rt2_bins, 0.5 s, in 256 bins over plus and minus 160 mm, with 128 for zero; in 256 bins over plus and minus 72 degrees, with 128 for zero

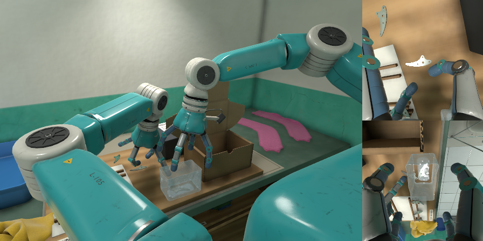R 436 113 123, 4 20 -98, -67 73 13, 120, tips 0 -67 123, 67 0 124, 0 67 124, -67 0 124. L 575 180 50, 20 12 -97, 50 -87 0, 29, tips 0 22 111, 96 0 108, 0 -21 111, -96 0 109. Base. Camera 3 352 415, 82 -44 -37, -47 -88 0

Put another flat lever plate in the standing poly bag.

0 129 133 86 128 128 129 84 128 140 127 111 128 128 128 111 128 145 128 128 126 128 127 128 128 128 196 128 128 128 128 128 128 128 128 128 128 128 128 128 128 128
